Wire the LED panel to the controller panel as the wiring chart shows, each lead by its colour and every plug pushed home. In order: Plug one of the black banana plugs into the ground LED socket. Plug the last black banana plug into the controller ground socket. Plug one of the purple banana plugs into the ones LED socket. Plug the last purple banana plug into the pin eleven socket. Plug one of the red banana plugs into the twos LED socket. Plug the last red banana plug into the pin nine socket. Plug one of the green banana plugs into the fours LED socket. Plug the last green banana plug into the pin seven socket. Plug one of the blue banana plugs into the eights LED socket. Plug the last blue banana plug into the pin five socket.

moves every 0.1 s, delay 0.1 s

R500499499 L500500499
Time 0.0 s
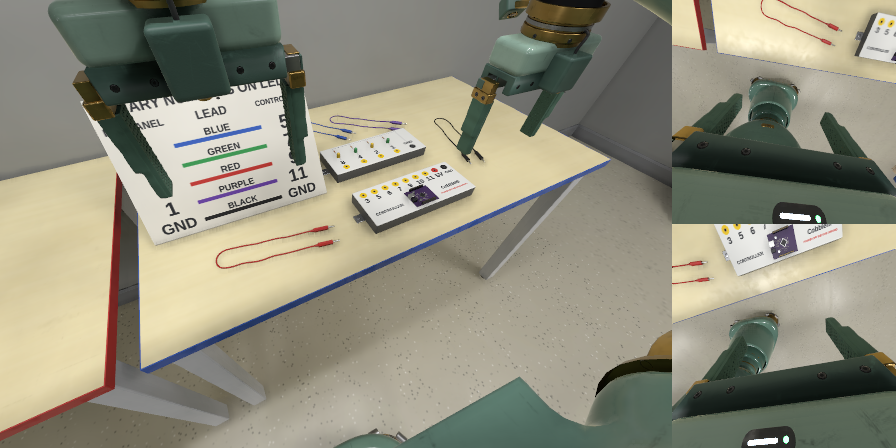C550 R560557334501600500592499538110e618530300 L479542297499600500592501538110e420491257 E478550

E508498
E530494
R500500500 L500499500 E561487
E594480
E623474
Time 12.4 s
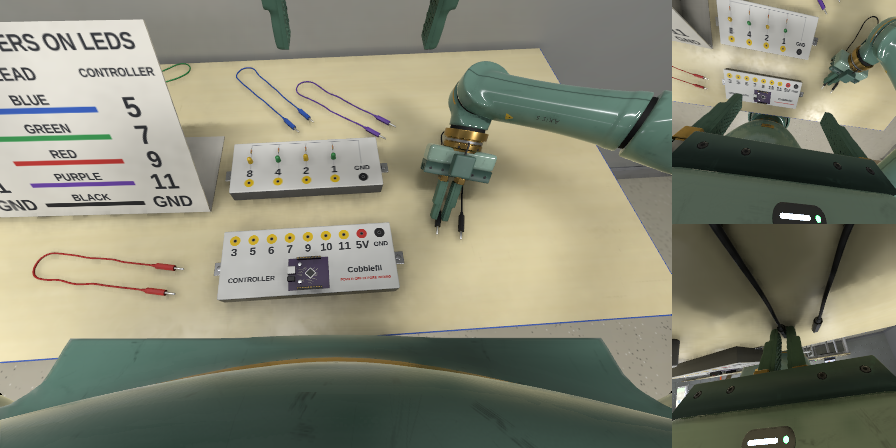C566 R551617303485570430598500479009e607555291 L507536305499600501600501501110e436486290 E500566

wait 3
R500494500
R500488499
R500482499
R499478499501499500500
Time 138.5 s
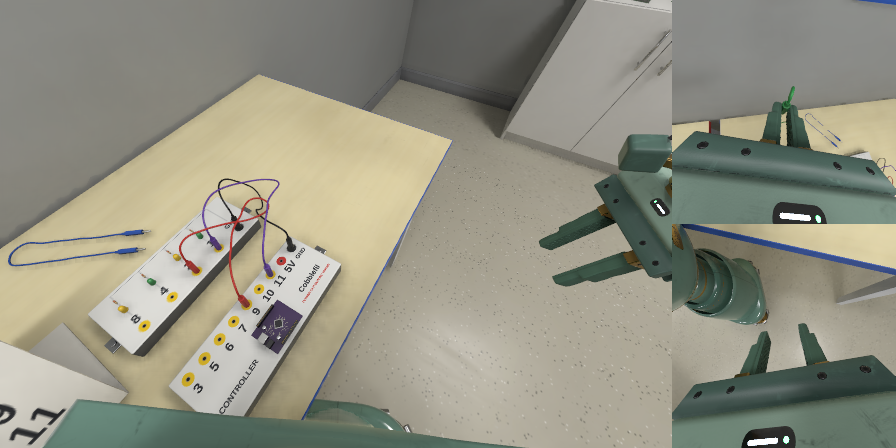C556 R572580284466594503509499600040e640544233 L330502243450564558576501565009e381528184 E505556

hold
hold
hold
hold
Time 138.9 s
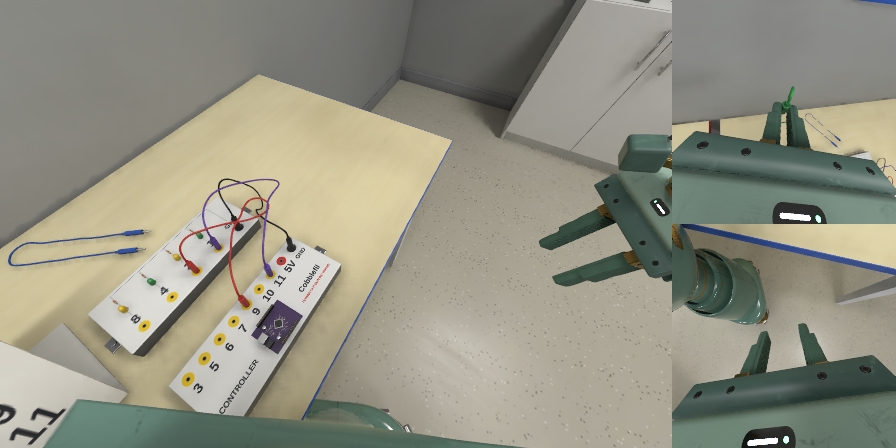C556 R572580284466594503509499600040e640544233 L330502243450564558576501565009e381528184 E505556

hold
hold
hold
hold
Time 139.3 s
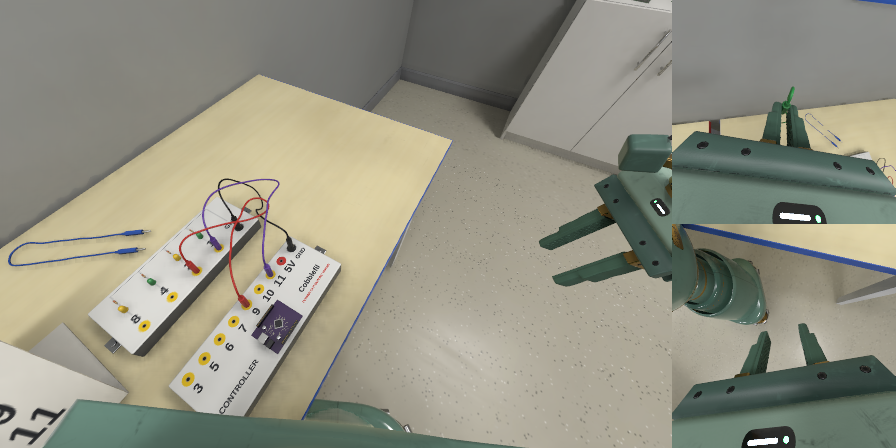C556 R572580284466594503509499600040e640544233 L330502243450564558576501565009e381528184 E505556

hold
hold
hold
hold
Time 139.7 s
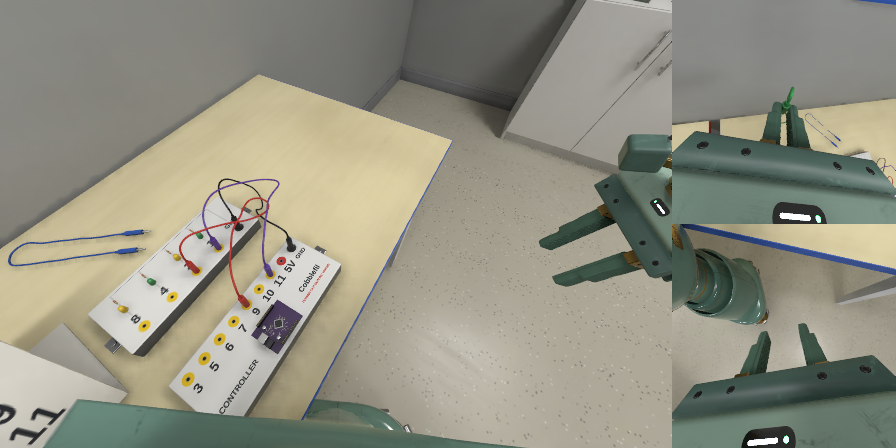C556 R572580284466594503509499600040e640544233 L330502243450564558576501565009e381528184 E505556

hold
hold
hold
hold
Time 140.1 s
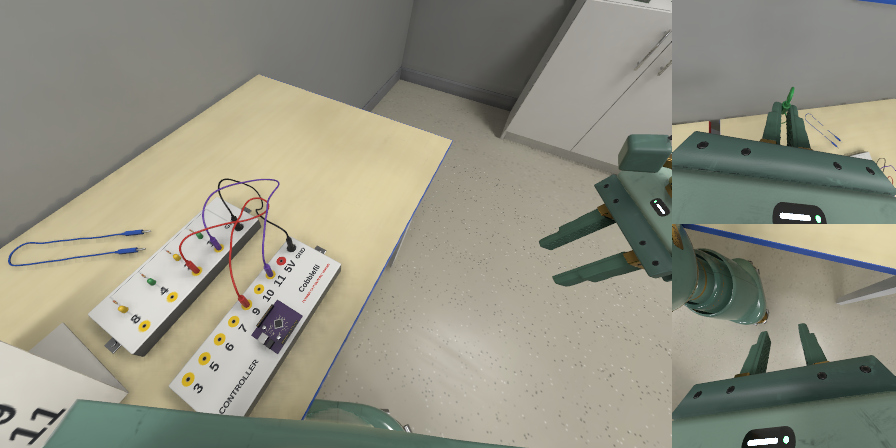C556 R572580284466594503509499600040e640544233 L330502243450564558576501565009e381528184 E505556

hold
hold
hold
hold
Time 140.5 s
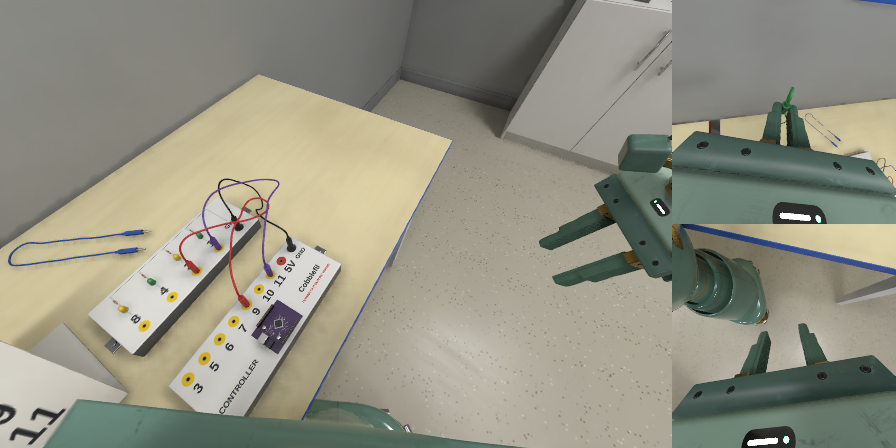C556 R572580284466594503509499600040e640544233 L330502243450564558576501565009e381528184 E505556

hold
hold
hold
hold
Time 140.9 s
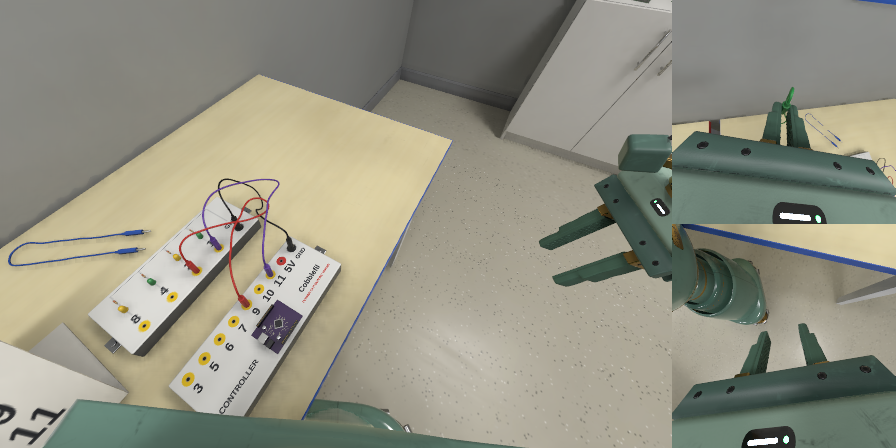C556 R572580284466594503509499600040e640544233 L330502243450564558576501565009e381528184 E505556

hold
hold
hold
hold
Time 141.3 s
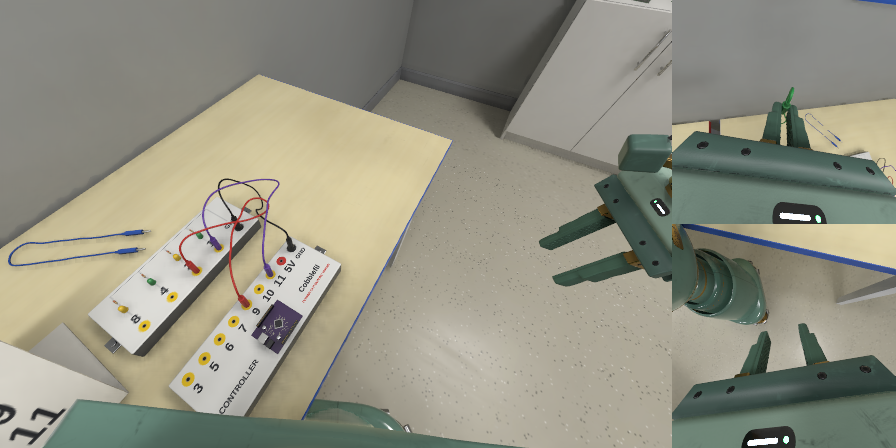C556 R572580284466594503509499600040e640544233 L330502243450564558576501565009e381528184 E505556

hold
hold
hold
hold
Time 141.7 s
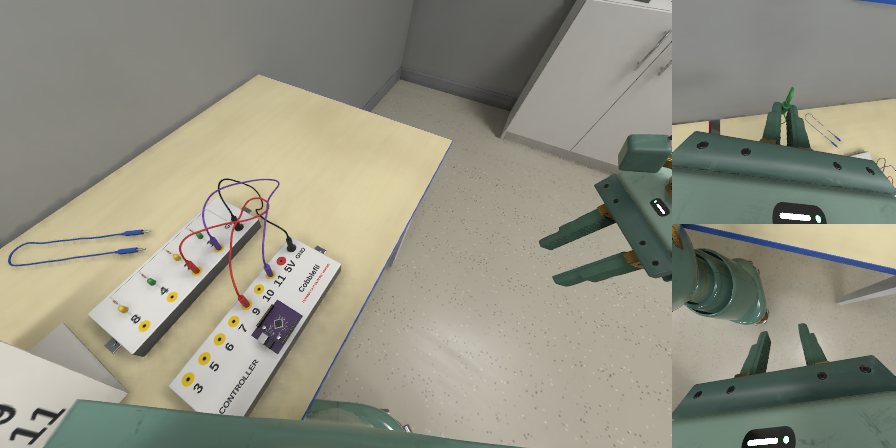C556 R572580284466594503509499600040e640544233 L330502243450564558576501565009e381528184 E505556

hold
hold
L503499504501501500500
L506498509502503501500
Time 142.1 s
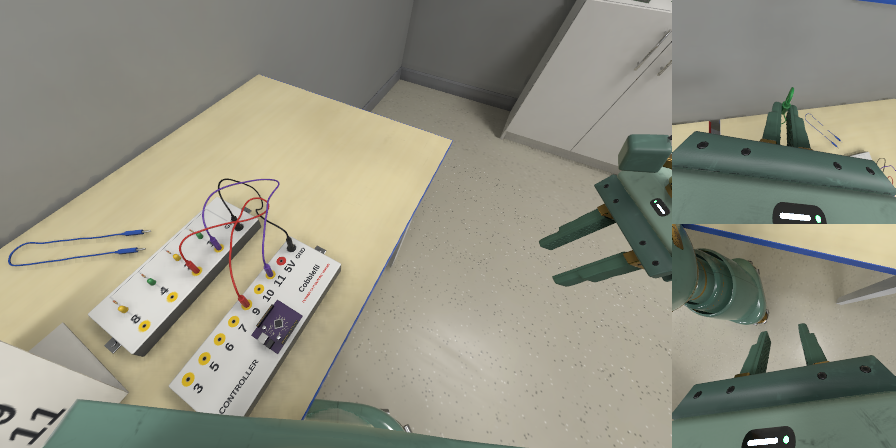C556 R572580284466594503509499600040e640544234 L330502243450564558576501565009e381528184 E505556

L511496514502505501500
L515494518502507501500
L519493522503508501500
L522493525504509502500e493503509
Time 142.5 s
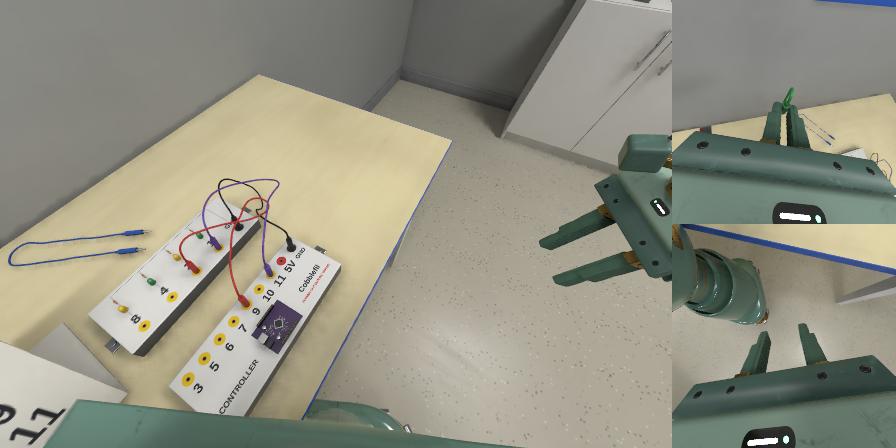C556 R572580284466594503509499600040e640544234 L335500249453561564581500559009e380528185 E505556

L523493526504510502500
L523493525503510502500
L524493525503510501500
L525493525504510501500e492502512
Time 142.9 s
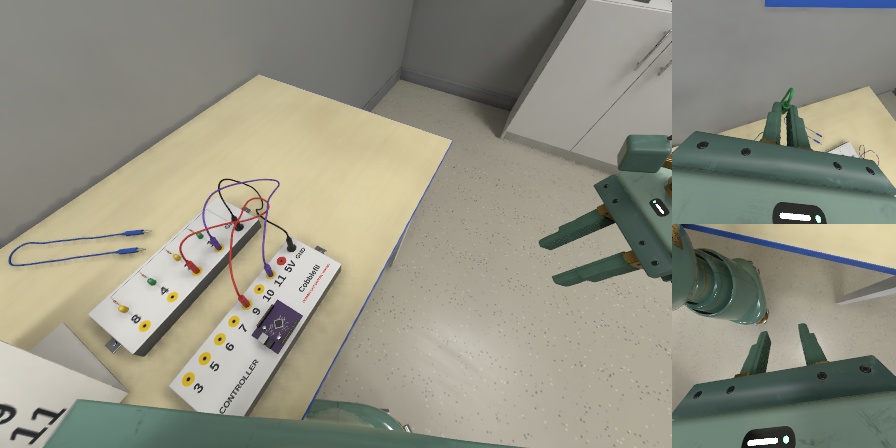C556 R572580284466594503509499600040e640544234 L345497260461557572588500548009e378529188 E505556

L525494524504510502500
L524495523504509502500
L524496522504509502500
L525497521503510501500e492505515
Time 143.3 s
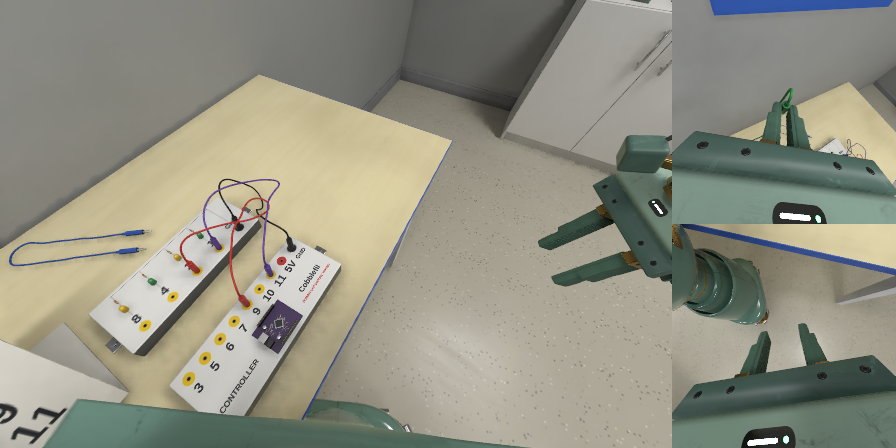C556 R572580284466594503509500600040e640544234 L355495271470552580594500535009e375530193 E505556

L526499522503510501500
L527500523503510501500
L528499523503509500500
L529499523502509500500
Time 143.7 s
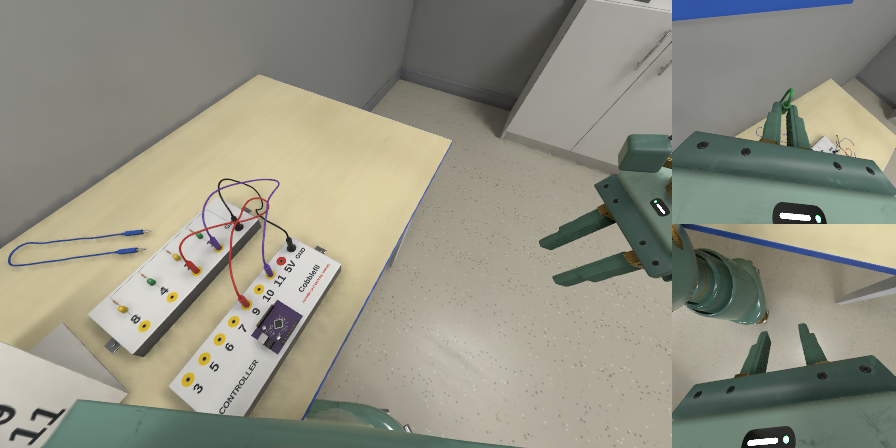C556 R572580284466594503509499600040e640544233 L366494280481548585598500522009e371531199 E505556

L530499523502509500500e493500520
L531499522503509500500
L531498520503509500500
L530497518502509500500
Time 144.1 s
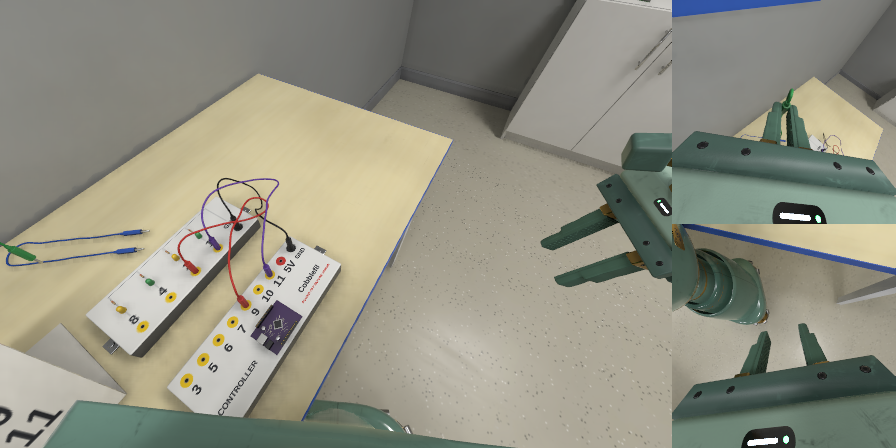C556 R572579284466594503509500600040e640544233 L379493290491545589600500510009e369530206 E505556

L529498516502509500500e494499520
L529499514503509500500
L528499510502509500500
L528499507501509500500
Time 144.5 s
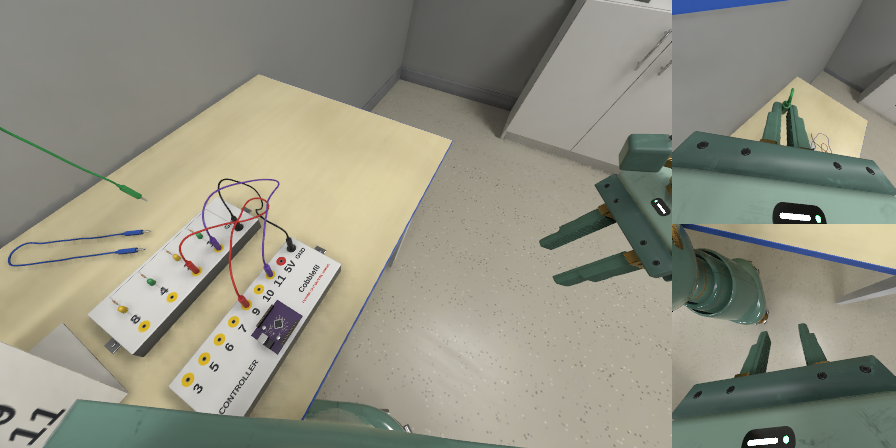C556 R572580284466594504509499600040e640544233 L391494297503542591600500497009e366530214 E505556

L530499504501509500500e497500516
L532500501501509500500
L534501498500509500500
L535500495500508500500e498497518
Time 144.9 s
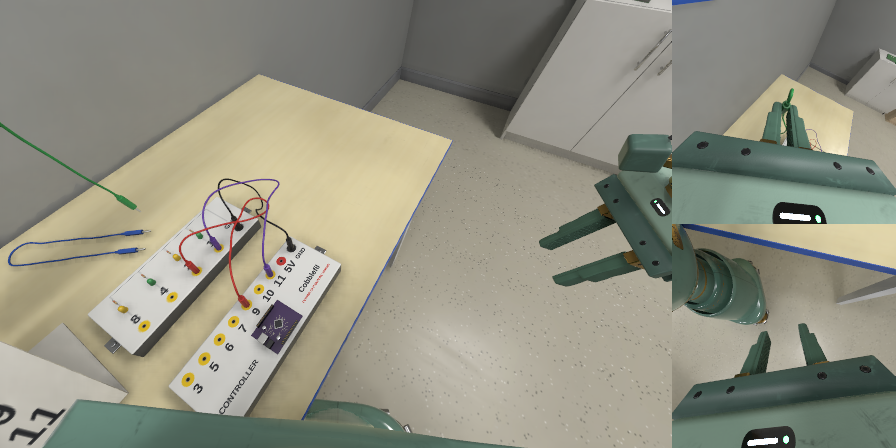C556 R572580284466594503509499600040e640544233 L404494298514542590599500484009e365529220 E505556

L533499494500508500500
L530499493500507499500
L523500494500505499500
L516499494500504500500
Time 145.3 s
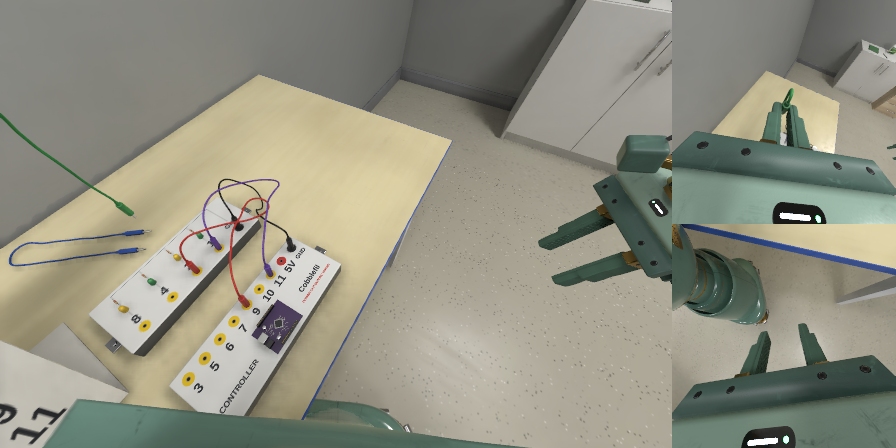C556 R572580284466594503509500600040e640544233 L417494296523542588597500475009e365528228 E505556

L509499496
hold
hold
hold
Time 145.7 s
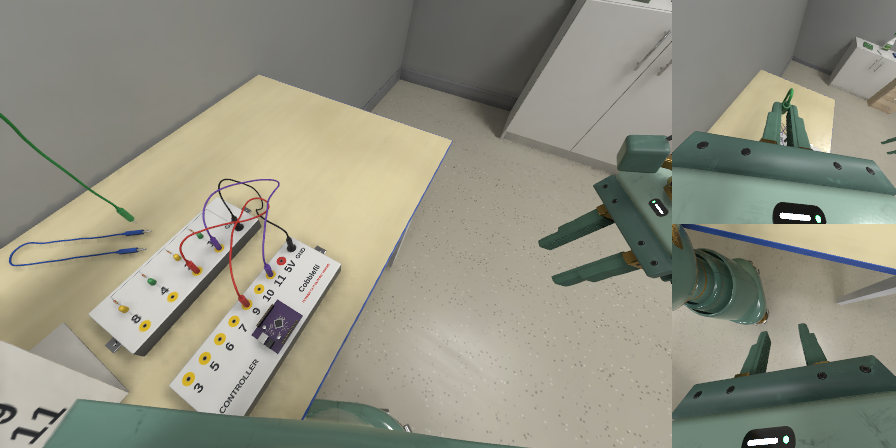C556 R572580284466594503509499600040e640544234 L420494295525542587596500472009e365527229 E505556

hold
hold
hold
hold
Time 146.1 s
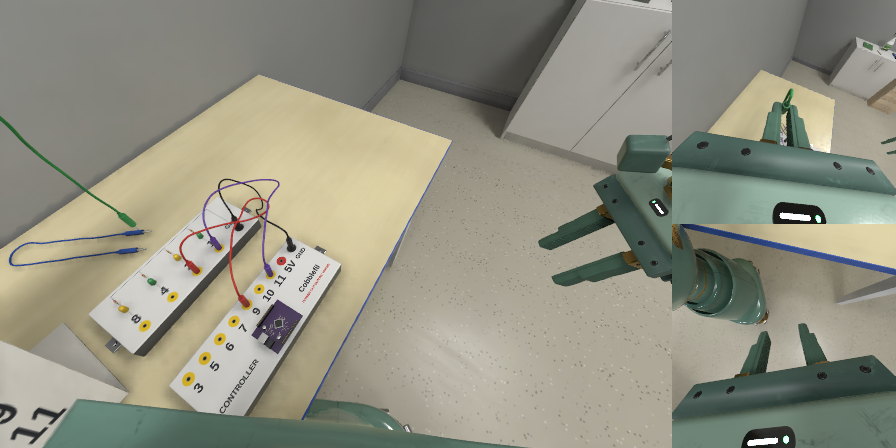C556 R572580284466594503509499600040e640544234 L420494295525542587596500472009e365527229 E505556

hold
hold
hold
hold
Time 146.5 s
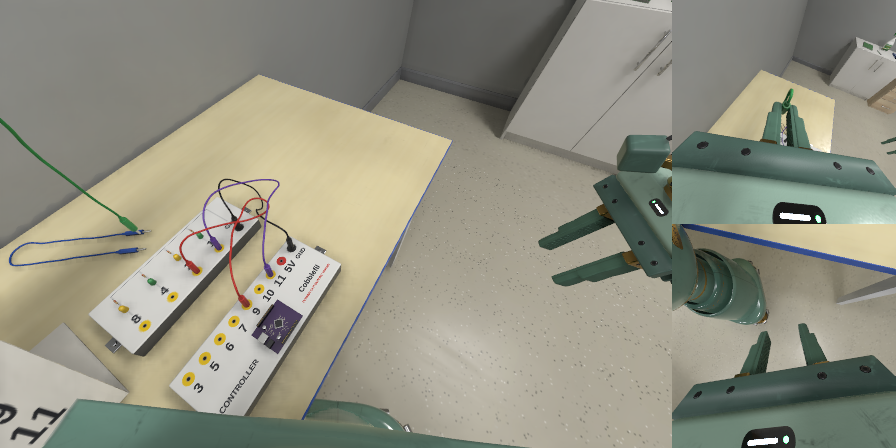C556 R572580284466594503509499600040e640544234 L420494295525542587596500472009e365527229 E505556

hold
hold
hold
hold
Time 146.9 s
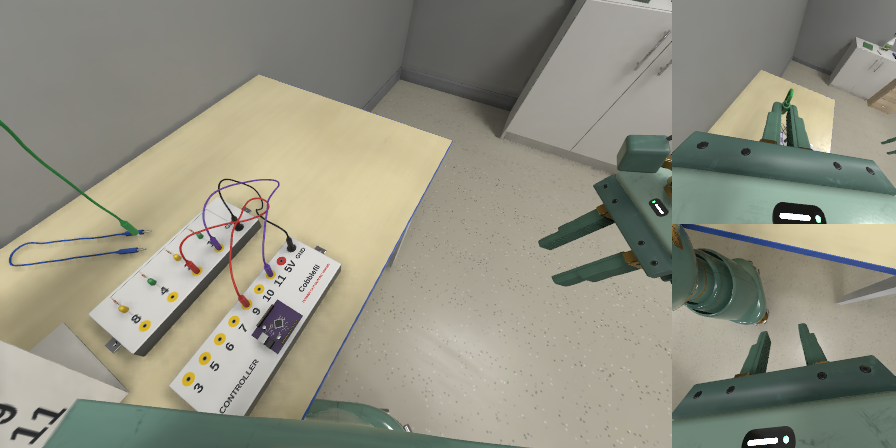C556 R572580284466594503509499600040e640544234 L420494295525542587596500472009e365527229 E505556

hold
hold
hold
hold
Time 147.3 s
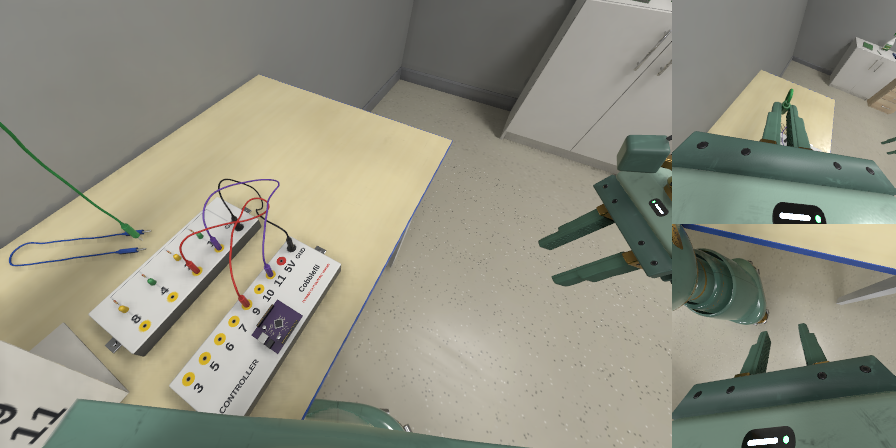C556 R572580284466594503509499600040e640544234 L420494295525542587596500472009e365527229 E505556

hold
hold
hold
hold
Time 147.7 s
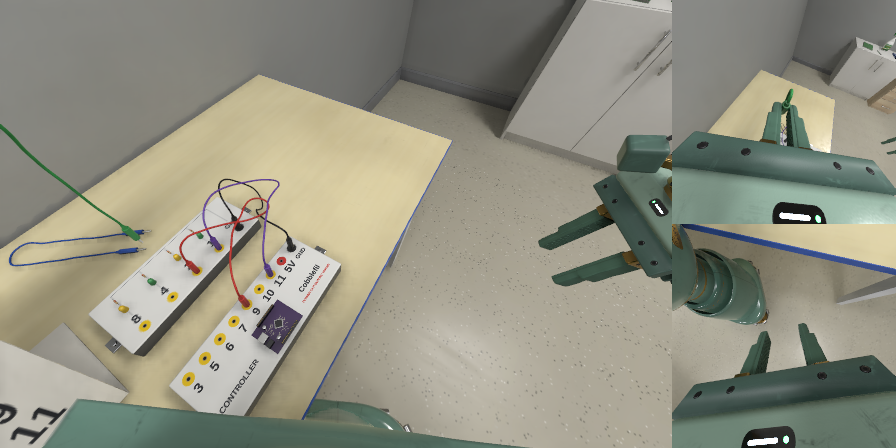C556 R572580284466594503509499600040e640544234 L420494295525542587596500472009e365527229 E505556

hold
hold
hold
hold
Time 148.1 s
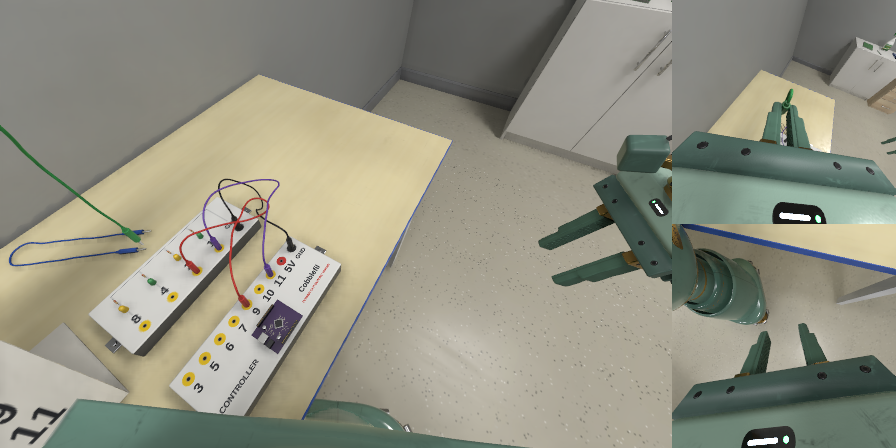C556 R572580284466594503509499600040e640544234 L420494295525542587596500472009e365527229 E505556

hold
hold
hold
hold
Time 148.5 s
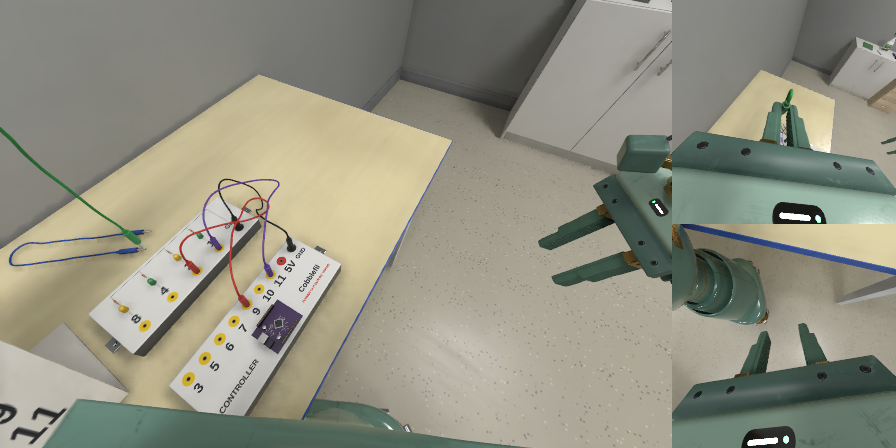C556 R572580284466594503509499600040e640544234 L420494295525542587596500472009e365527229 E505556

hold
hold
hold
hold
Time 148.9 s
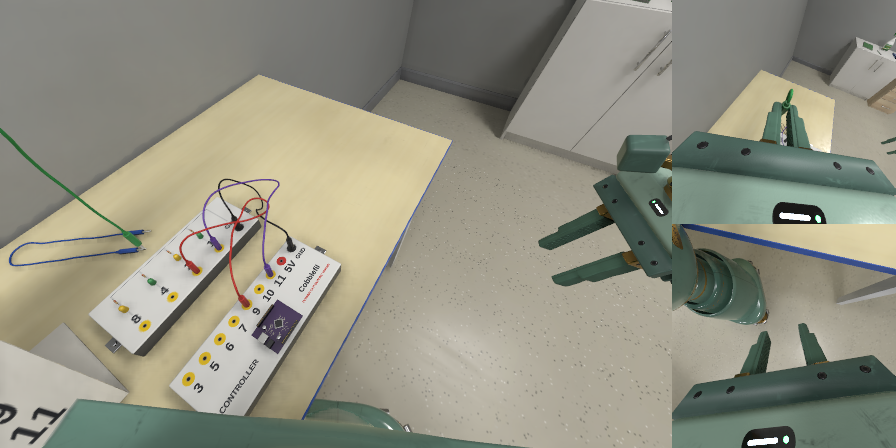C556 R572580284466594503509499600040e640544234 L420494295525542587596500472009e365527229 E505556

hold
hold
hold
hold
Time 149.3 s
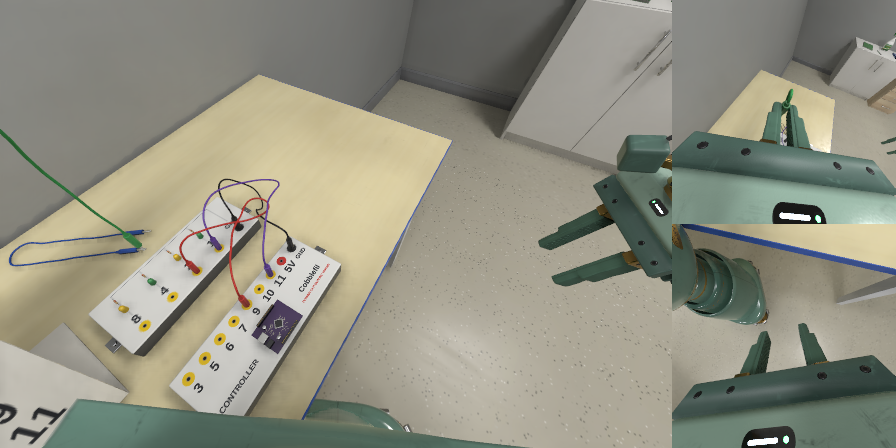C556 R572580284466594503509499600040e640544234 L420494295525542587596500472009e365527229 E505556

hold
hold
hold
hold
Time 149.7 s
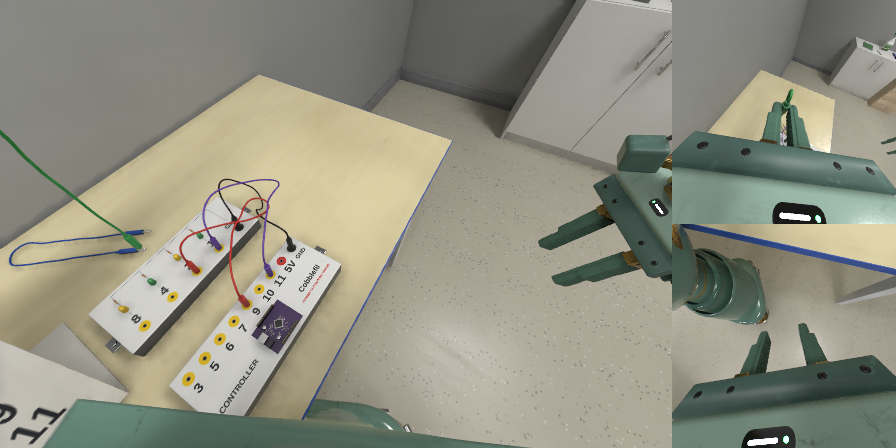C556 R572580284466594503509499600040e640544234 L420494295525542587596500472009e365527229 E505556

hold
hold
hold
hold
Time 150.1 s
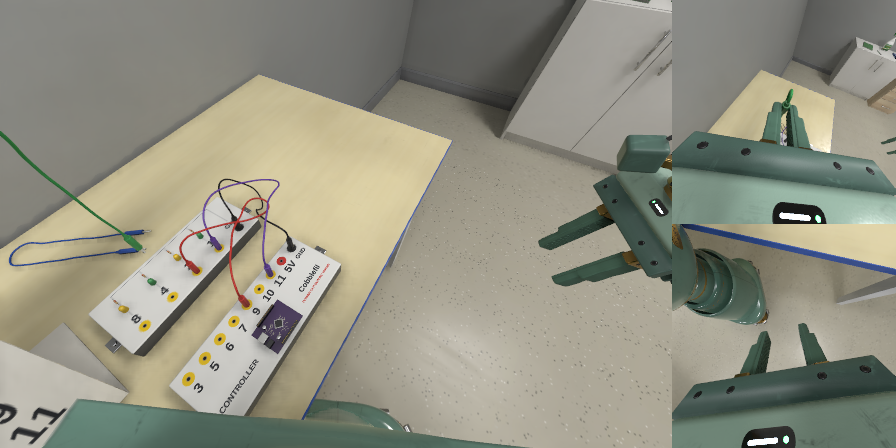C556 R572580284466594503509499600040e640544234 L420494295525542587596500472009e365527229 E505556

hold
hold
hold
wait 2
B500498504
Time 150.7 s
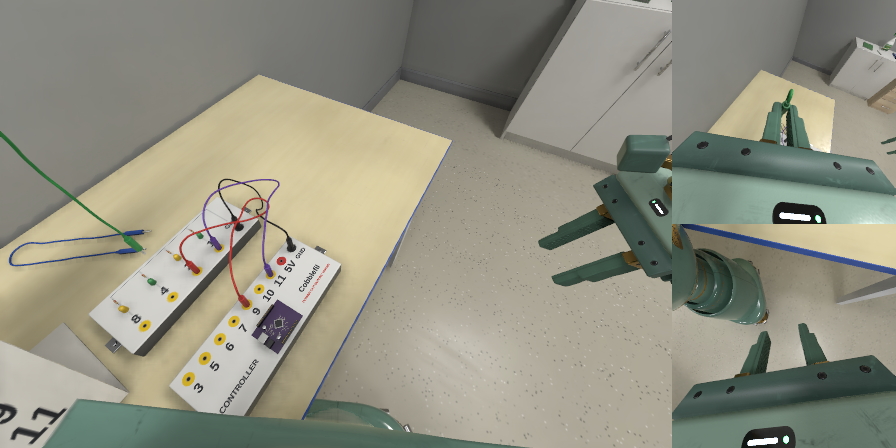C556 R572580284466594503509499600040e640544234 L420494295525542587596500472009e365527229 E505556

B499493512
B499487522
B499482532
B498476541
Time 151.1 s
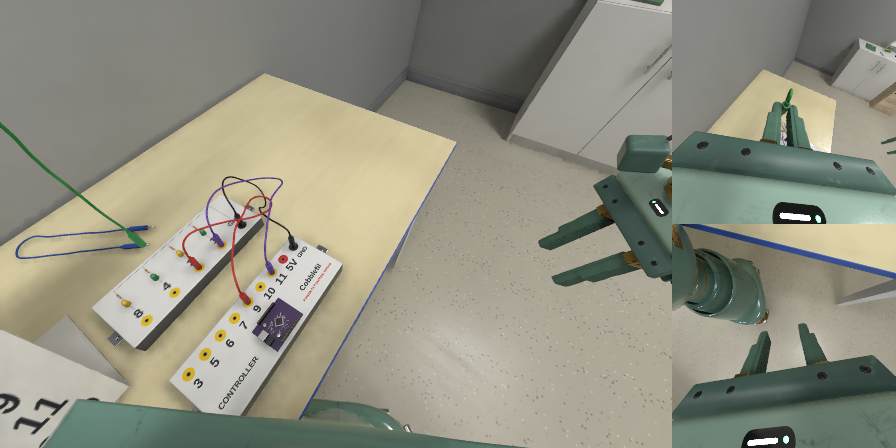C556 R572580284466594503509499600040e640544234 L420494295525542587596500472009e365527229 E505556

B498471550
B498467558
B499463565
B499459570
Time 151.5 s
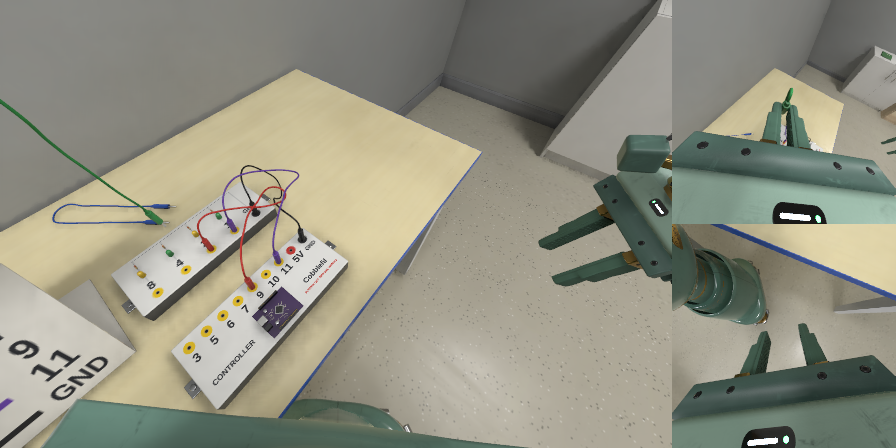C556 R572580284466594504509499600040e640544234 L420494295525542587596500472009e365527229 E505556

B498456576
B498454580
B499452583
B499451584
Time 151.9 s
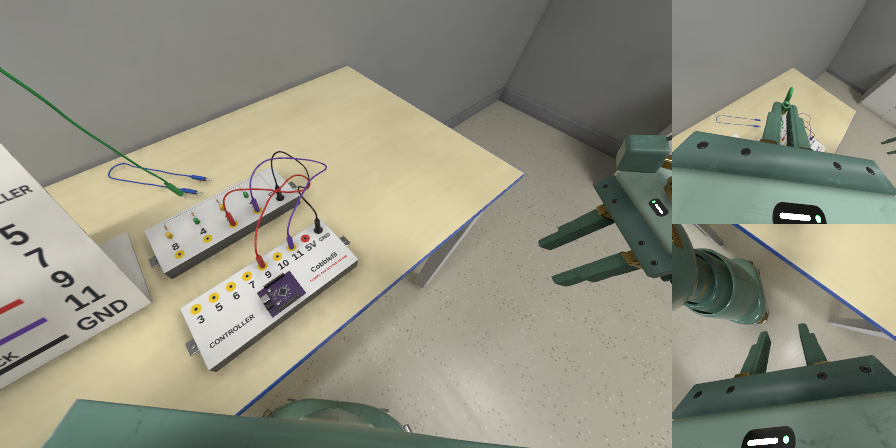C556 R572580285466594503509499600040e640544234 L420494295525542587596500472009e365527229 E505556

B499451584
B498452583
B498453581
B499455577
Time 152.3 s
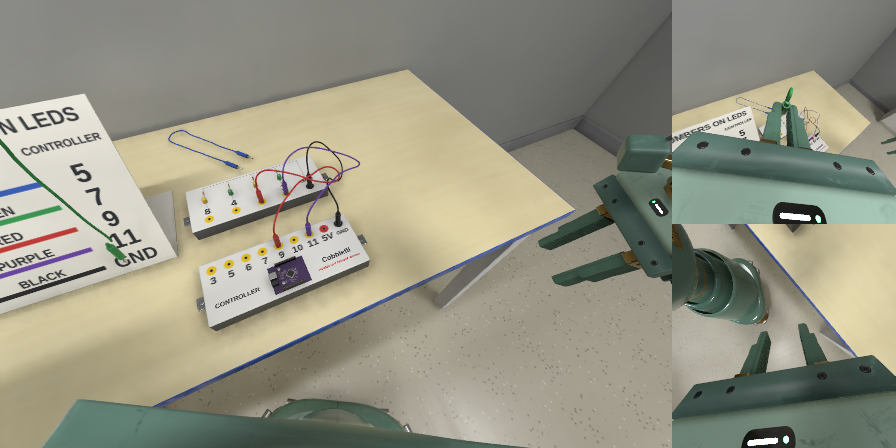C556 R572580284466594503509500600040e640544234 L420494295525542587596500472009e365527229 E505556

B499458573
B498461568
B498465561
B499469553
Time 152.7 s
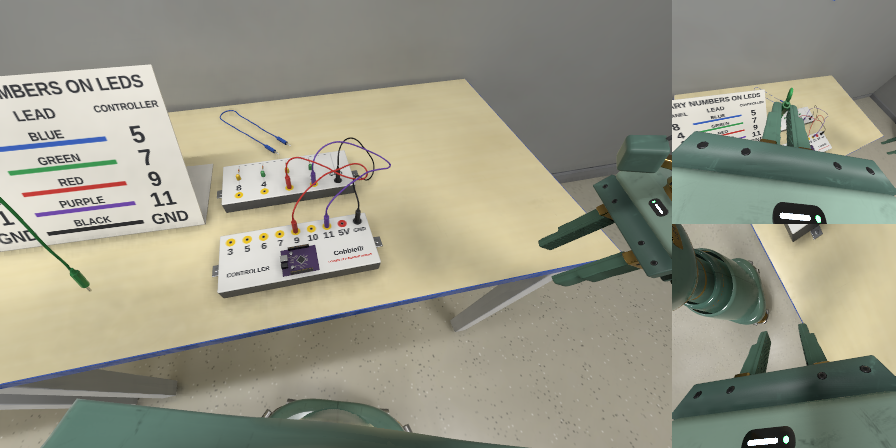C556 R572580284466594503509500600040e640544233 L420494295525542587596500472009e365527229 E505556

B499474545
B498479536
B498485527
B499490517
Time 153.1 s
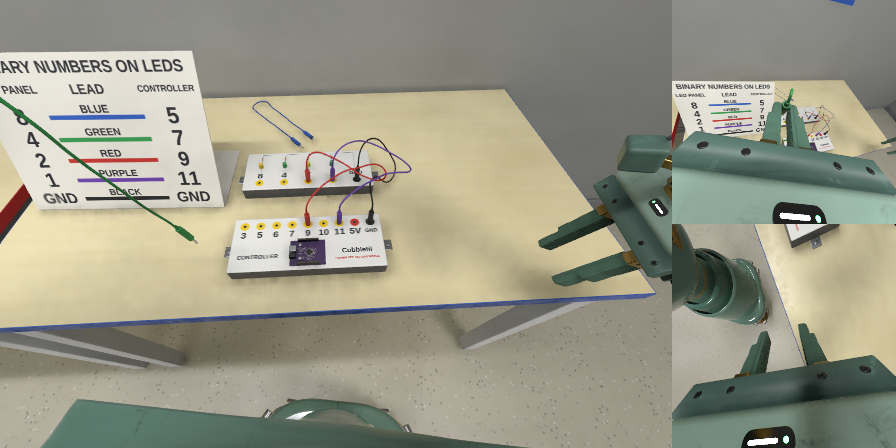C556 R572580284466594503509500600040e640544233 L420494295525542587596500472009e365527229 E505556

B500496507
hold
hold
hold
